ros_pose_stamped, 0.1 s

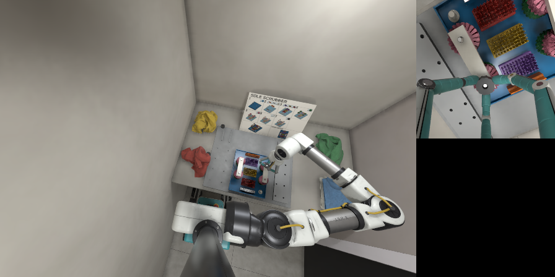R 358 -308 909, 0 0 -100, 88 48 0, 24, tips 0 -19 199, 16 10 198, -15 10 198. Base. Camera 45 -1 1906, 40 7 -91, 16 -99 -1
pose: {position: {x: 0.3580, y: -0.3081, z: 0.9089}, orientation: {x: -0.511, y: -0.859, z: 0.000, w: 0.001}}
gripper: {position: 0.0242}
thumb: {thumb_x: 0.0000, thumb_y: -0.0192, thumb_z: 0.1986}
index: {index_x: 0.0158, index_y: 0.0097, index_z: 0.1984}
middle: {middle_x: -0.0149, middle_y: 0.0097, middle_z: 0.1983}
base: {forward: 0.0000, left: 0.0000, turn_left: 0.000}

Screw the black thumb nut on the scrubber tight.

pose: {position: {x: 0.3586, y: -0.3074, z: 0.9097}, orientation: {x: -0.681, y: -0.732, z: 0.000, w: 0.002}}
gripper: {position: 0.0093}
thumb: {thumb_x: 0.0000, thumb_y: 0.0000, thumb_z: 0.1919}
index: {index_x: -0.0044, index_y: -0.0038, index_z: 0.1894}
middle: {middle_x: 0.0064, middle_y: -0.0033, middle_z: 0.1894}
base: {forward: 0.0000, left: -0.0001, turn_left: 0.000}
